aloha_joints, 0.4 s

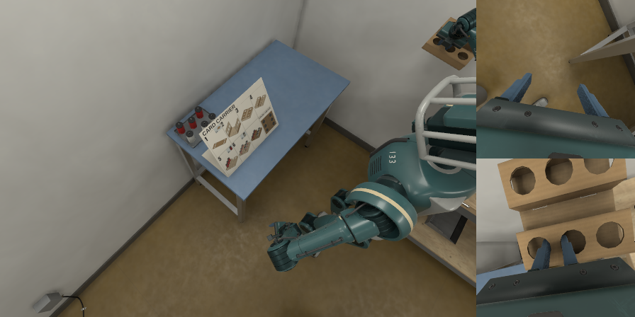R joints 107 109 -78 102 -121 108 70, 242 -690 1209, 6 -51 -86, -100 -1 -6, 22. L joints 41 59 -122 97 1 -48 -26, 225 383 667, 26 23 -94, 76 -65 5, 90. Torso joints 489. Base. Camera 220 612 1975, 32 -29 -90, -70 -72 -2
[0.715, 1.022, -2.136, 1.700, 0.024, -0.837, -0.461, 0.82, 1.874, 1.898, -1.364, 1.776, -2.115, 1.879, 1.222, 0.20, 0.489, 0.000, 0.000, 0.000]

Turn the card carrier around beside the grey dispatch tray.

[0.715, 1.021, -2.136, 1.698, 0.025, -0.834, -0.461, 0.82, 1.874, 1.896, -1.362, 1.779, -2.116, 1.883, 1.225, 0.11, 0.489, 0.003, 0.014, 0.002]
